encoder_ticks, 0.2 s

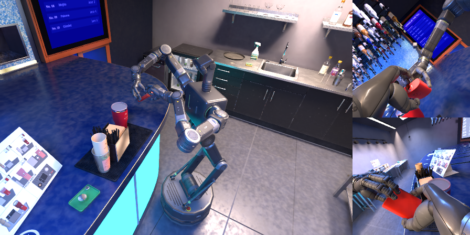R joints -27 130 25 107 17 47 149, 384 -133 242, -42 70 -57, 81 58 12, 66, tips 15 11 124, 23 93 128, 6 90 125, -10 43 56, -22 42 51. L joints 98 32 -74 134 34 -52 67, 353 -92 274, 48 -56 -67, -32 60 -73, 46, tips 15 -16 124, 24 -77 125, 6 -77 125, -10 -40 66, -21 -39 60. Torso joints 396. Base. Camera 674 1026 948, -34 -73 -59, -92 38 7
1737,3528,2328,3269,2236,2585,3739,66,15,11,124,23,93,128,6,90,125,-10,43,56,-22,42,51,3163,2417,1211,3577,2438,1455,2812,46,15,-16,124,24,-77,125,6,-77,125,-10,-40,66,-21,-39,60,396,0,0,2048

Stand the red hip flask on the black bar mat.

1737,3528,2328,3269,2236,2585,3740,50,16,30,122,23,92,128,6,76,123,-10,43,56,-22,42,51,3159,2412,1209,3573,2432,1455,2811,46,15,-16,124,24,-76,125,6,-77,125,-10,-40,66,-21,-39,60,396,0,0,2048
